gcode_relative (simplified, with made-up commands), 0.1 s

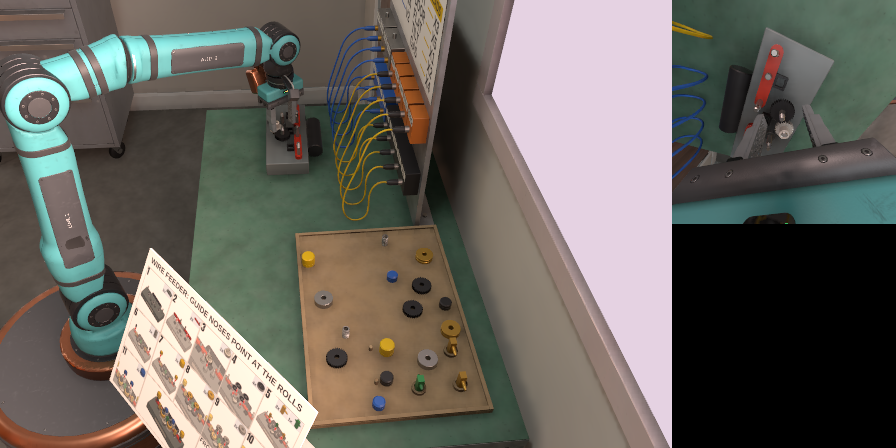R 641 100 107, 0 0 -100, -97 -24 0, 51. Base. Camera 192 -1101 1018, 32 63 -71, 90 -44 2

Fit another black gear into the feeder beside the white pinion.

G91 G1 X-5.1 Y-22.5 Z2.1 A0.1 B-0.1 C-1.6 S52.6
